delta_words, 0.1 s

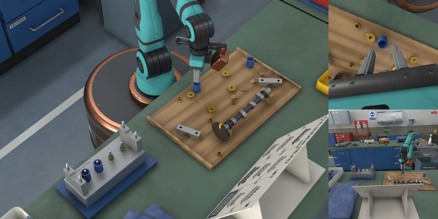R 87 1440 1373, -1 100 0, 18 0 98, 38. Camera 1533, -2 77 64, 100 2 0

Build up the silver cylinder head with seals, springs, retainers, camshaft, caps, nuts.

R right 1 down 8 away 1 tipaway 0
